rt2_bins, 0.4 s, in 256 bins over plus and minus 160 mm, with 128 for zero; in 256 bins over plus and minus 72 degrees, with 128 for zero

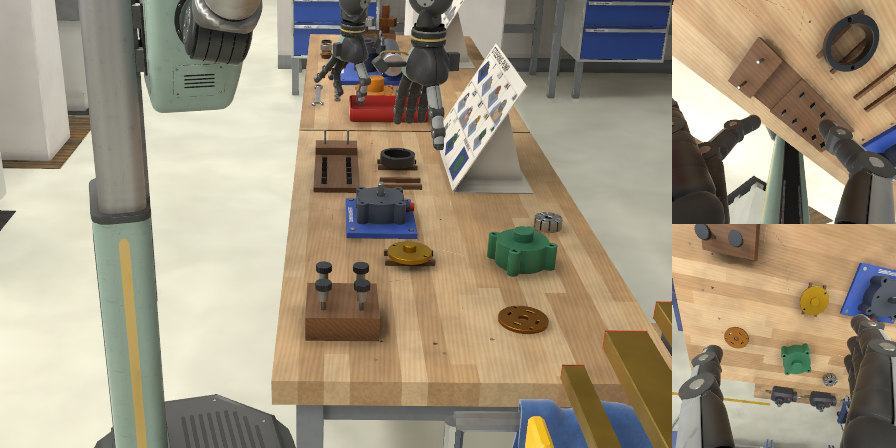R 414 -368 311, 0 0 -100, 0 100 0, 126, tips 0 -75 145, 23 74 147, 0 74 147, -23 74 147. L 468 301 185, -3 5 -100, 39 -92 -6, 60, tips 0 46 145, 23 -101 130, 0 -32 147, -23 -101 130. Base. Camera -140 -1796 806, 24 88 -41, 97 -26 1

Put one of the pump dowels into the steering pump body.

0 128 128 128 128 128 128 0 128 128 128 128 128 128 128 128 128 128 128 128 140 175 73 130 129 138 189 128 119 128 128 128 128 128 134 128 128 128 128 128 128 128
